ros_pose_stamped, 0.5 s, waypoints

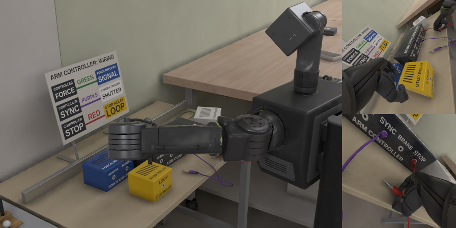R 573 -279 817, 0 0 -100, 100 0 0, 2, tips 15 28 89, 15 49 91, 5 37 56, -8 34 50, -18 34 45. L 519 174 1001, 12 -7 -99, -84 52 -14, 15, tips 14 -20 90, 14 -58 91, 5 -37 62, -8 -34 56, -18 -33 50. Base. Camera -512 1034 1736, 67 -63 -39, -69 -72 -1
right_pose: {position: {x: 0.5728, y: -0.2794, z: 0.8172}, orientation: {x: -0.708, y: -0.706, z: -0.002, w: 0.001}}
right_gripper: {position: 0.0019}
right_thumb: {thumb_x: 0.0146, thumb_y: 0.0283, thumb_z: 0.0894}
right_index: {index_x: 0.0153, index_y: 0.0485, index_z: 0.0910}
right_middle: {middle_x: 0.0054, middle_y: 0.0371, middle_z: 0.0562}
right_ring: {ring_x: -0.0083, ring_y: 0.0339, ring_z: 0.0505}
right_little: {little_x: -0.0178, little_y: 0.0335, little_z: 0.0453}
left_pose: {position: {x: 0.5186, y: 0.1742, z: 1.0007}, orientation: {x: -0.485, y: 0.872, z: -0.060, w: 0.033}}
left_gripper: {position: 0.0148}
left_thumb: {thumb_x: 0.0144, thumb_y: -0.0201, thumb_z: 0.0900}
left_index: {index_x: 0.0142, index_y: -0.0580, index_z: 0.0914}
left_middle: {middle_x: 0.0055, middle_y: -0.0370, middle_z: 0.0621}
left_ring: {ring_x: -0.0083, ring_y: -0.0338, ring_z: 0.0560}
left_little: {little_x: -0.0179, little_y: -0.0331, little_z: 0.0498}
base: {forward: 0.0000, left: 0.0000, turn_left: 0.000}

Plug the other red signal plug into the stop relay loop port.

right_pose: {position: {x: 0.5724, y: -0.2785, z: 0.8353}, orientation: {x: -0.709, y: -0.705, z: 0.000, w: 0.003}}
right_gripper: {position: 0.0000}
right_thumb: {thumb_x: 0.0165, thumb_y: 0.0420, thumb_z: 0.0824}
right_index: {index_x: 0.0186, index_y: 0.0348, index_z: 0.0828}
right_middle: {middle_x: 0.0055, middle_y: 0.0372, middle_z: 0.0529}
right_ring: {ring_x: -0.0083, ring_y: 0.0349, ring_z: 0.0472}
right_little: {little_x: -0.0179, little_y: 0.0345, little_z: 0.0430}
left_pose: {position: {x: 0.5290, y: 0.1667, z: 0.9851}, orientation: {x: -0.449, y: 0.891, z: -0.062, w: 0.030}}
left_gripper: {position: 0.0150}
left_thumb: {thumb_x: 0.0147, thumb_y: -0.0195, thumb_z: 0.0900}
left_index: {index_x: 0.0140, index_y: -0.0576, index_z: 0.0918}
left_middle: {middle_x: 0.0055, middle_y: -0.0370, middle_z: 0.0620}
left_ring: {ring_x: -0.0083, ring_y: -0.0337, ring_z: 0.0564}
left_little: {little_x: -0.0177, little_y: -0.0332, little_z: 0.0498}
